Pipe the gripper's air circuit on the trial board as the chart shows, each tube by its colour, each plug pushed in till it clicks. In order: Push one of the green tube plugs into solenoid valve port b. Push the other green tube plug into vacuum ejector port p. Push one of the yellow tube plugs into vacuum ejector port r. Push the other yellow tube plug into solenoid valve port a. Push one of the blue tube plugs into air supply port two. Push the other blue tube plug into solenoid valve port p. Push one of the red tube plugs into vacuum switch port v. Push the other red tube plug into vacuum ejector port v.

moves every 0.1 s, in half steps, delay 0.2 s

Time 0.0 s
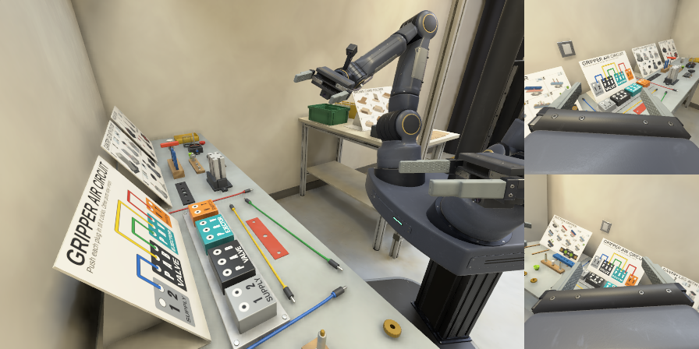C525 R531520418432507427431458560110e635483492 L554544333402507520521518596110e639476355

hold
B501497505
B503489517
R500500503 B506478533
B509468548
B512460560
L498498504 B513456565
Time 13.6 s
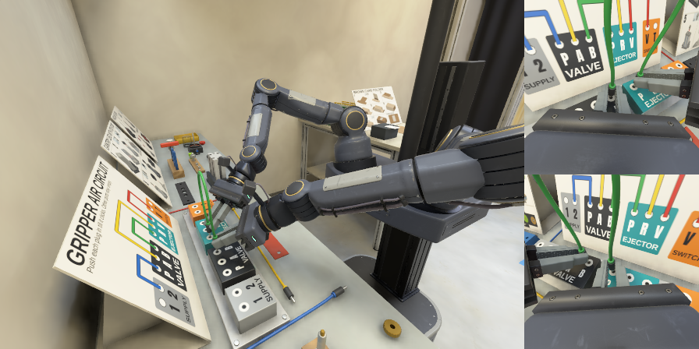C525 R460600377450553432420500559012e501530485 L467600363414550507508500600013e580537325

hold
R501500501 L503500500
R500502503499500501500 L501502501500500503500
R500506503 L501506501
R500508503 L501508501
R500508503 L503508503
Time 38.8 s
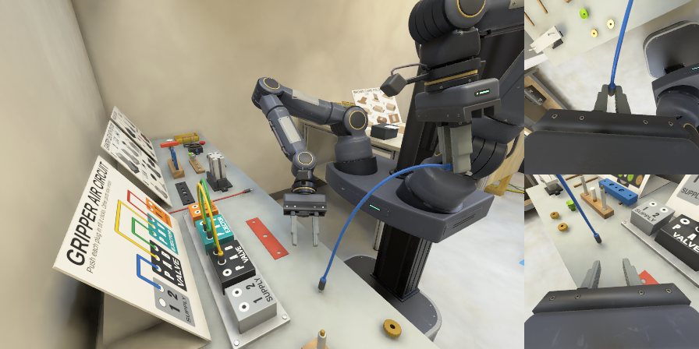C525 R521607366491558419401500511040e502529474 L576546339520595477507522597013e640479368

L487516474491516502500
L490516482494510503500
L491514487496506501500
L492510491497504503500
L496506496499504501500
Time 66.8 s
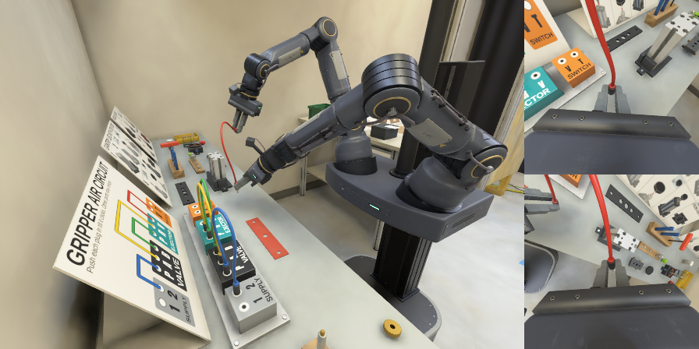C525 R471562468461592508420462547012e555482508 L473598431428564524530498595012e557516368

R466540420464494508500 L483478451498482504500
R468540426466490507500 L484484450498480504500
R471540429464488505500 L484488450498480504500
R474538435466486504500 L484492450500482503500
R476538441467486503500 L484496450500482503500
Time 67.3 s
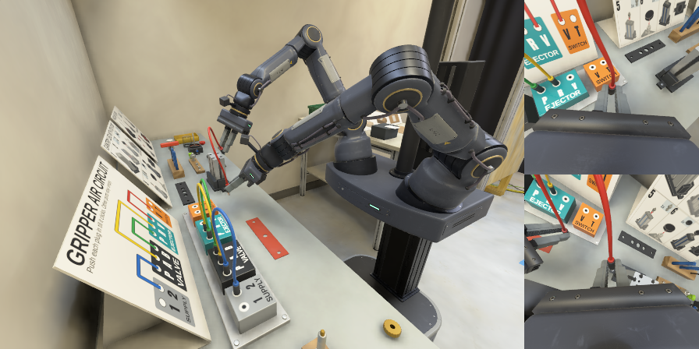C525 R460573447454586477420472554012e542487507 L468593417423563511513499599012e560513366

R479538441467484503500 L484498450498482504500
R480536442469484501500 L485502451498482504500
R480536445467484500500 L485504451500482503500
R480536445467482500500 L483504451500482503500
R480536445467482503500 L480506456500484503500
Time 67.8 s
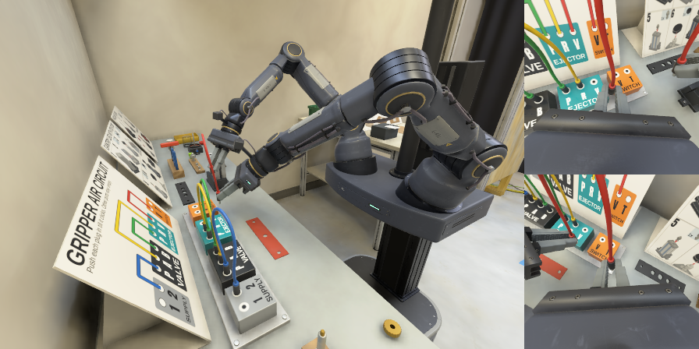C525 R453584431459574447414486549012e527500511 L463593404421561497496500600012e560514364

R482534444469484501500e440642541 L478510463499486501500
R480536442472486501500e445648523 L475514472499490501500
R479538441476488500500 L471514483
R482532444484494501500 L475514490
R490524456 L482512495
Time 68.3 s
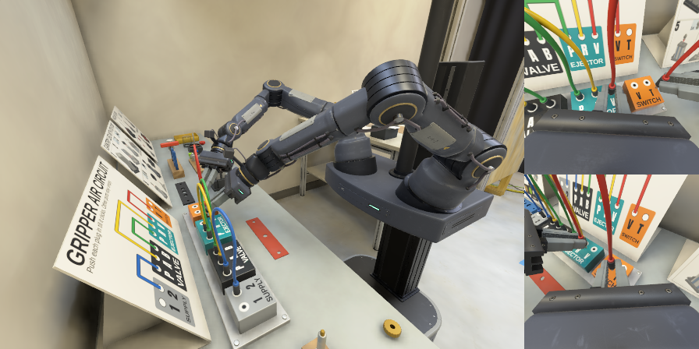C525 R447594416468555423407498537012e510534522 L456596394421560487484500599012e558519364

R497518476 L492510497
R500514492 L500512500
hold
R503500500
L501498499
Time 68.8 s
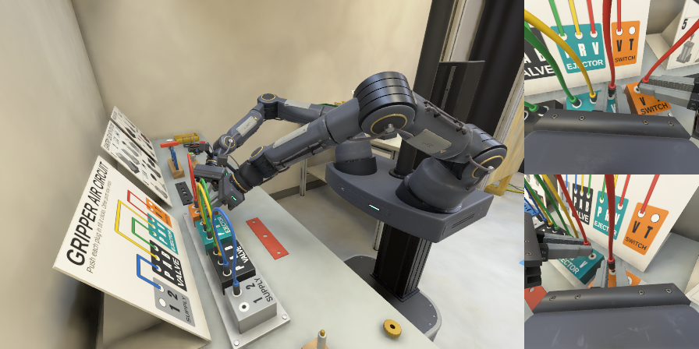C525 R444600408469552420407499536012e505547517 L452600393421560487484500599012e555523365

hold
hold
hold
R501496499
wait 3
R501500499 L504500499
R501504499 L504502499
R501506499 L504506499
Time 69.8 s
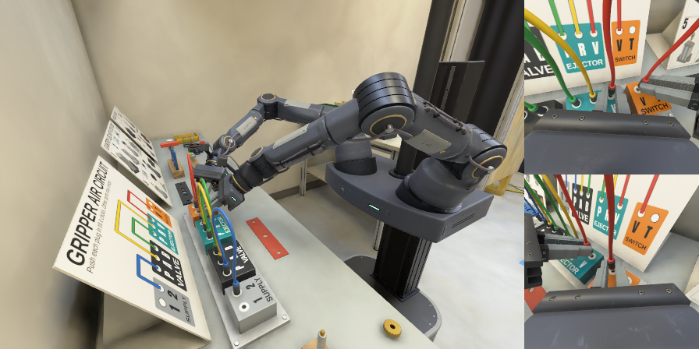C525 R444600408469552420407499536012e505547517 L452600393421560487484500599012e554523365

R501508499 L503508500
R503508500 L503508500
R503508500 L501508499
L503506500
R501504499
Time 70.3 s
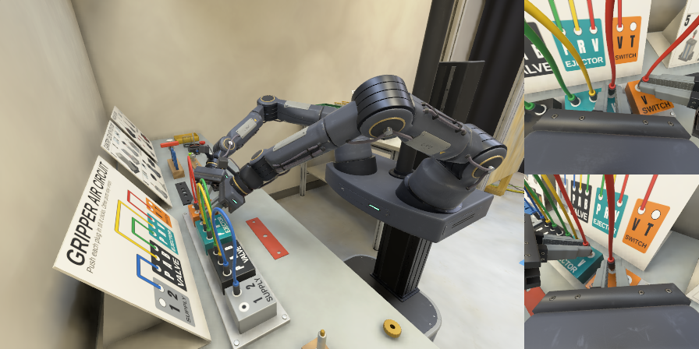C525 R444602408469551420407499536012e504548517 L452602393421559487484500599012e554524365

R501504499501498499500
hold
hold
R503510500 L503510500
R503516500 L501516499
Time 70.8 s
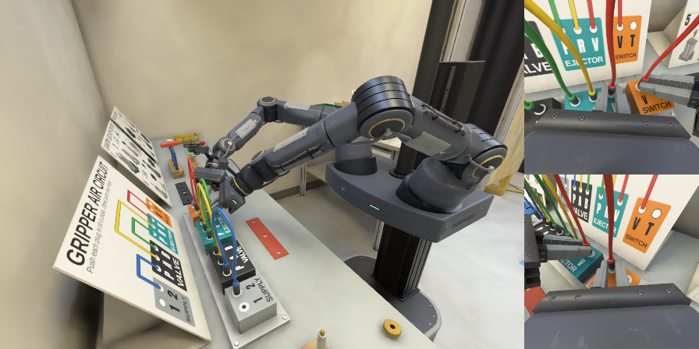C525 R444602408470551420406500535012e504550517 L452602393420559487484500599012e554525365

R501520499 L501520499
R503520497 L503518500
R503522497 L501522499
R503524497 L501524499
R503518497
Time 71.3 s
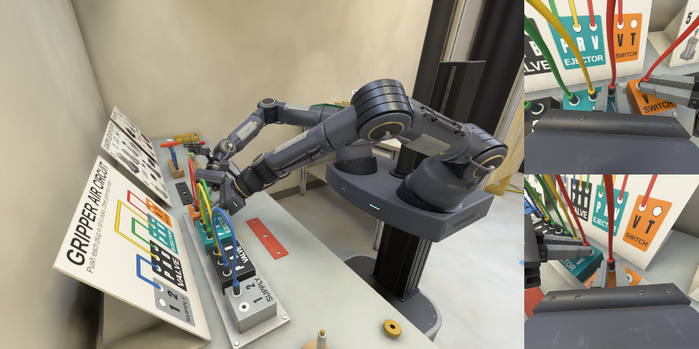C525 R444604408469550419407499535012e504552517 L452604393420558486484501599012e553526365

hold
R501512499 L503510500
R501506499 L503504500
R501502499 L503500500
R501498499 L504498499
L504496499
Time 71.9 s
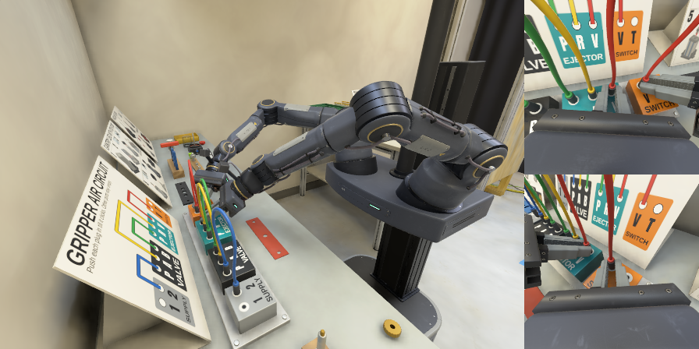C525 R444605408469551419406500535012e504553517 L452605393420559487484500599012e553527365

hold
hold
R503498500500502500510 L503496500500500500510
R503498500500502500508 L503496500500500500508
hold
